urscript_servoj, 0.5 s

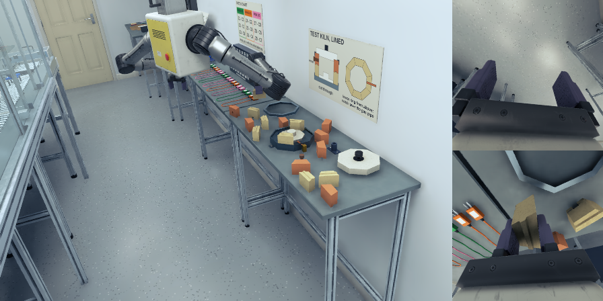R joints 41 38 -66 124 54 -102 -77, 370 -136 955, 0 0 -100, -48 -88 0, 32. L joints -52 44 32 121 52 -81 31, 170 522 882, 0 0 -100, 50 -87 0, 94. Torso joints 447. Base. Camera -732 -1691 1636, 42 77 -48, 84 -53 -12
servoj([0.7231, 0.6559, -1.1519, 2.1637, 0.9406, -1.7775, -1.3488]) # right
rq_move(169) # right
servoj([-0.9087, 0.7606, 0.5580, 2.1051, 0.9057, -1.4168, 0.5466]) # left
rq_move(0) # left
set_torso([0.447])
set_base([0.000, 0.000, 0.0000])

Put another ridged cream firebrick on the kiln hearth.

servoj([0.7557, 0.8524, -1.1087, 2.3044, 1.0590, -1.7589, -1.1901]) # right
rq_move(195) # right
servoj([-0.9095, 0.7609, 0.5597, 2.1063, 0.9065, -1.4178, 0.5468]) # left
set_base([0.000, 0.000, 0.0001])
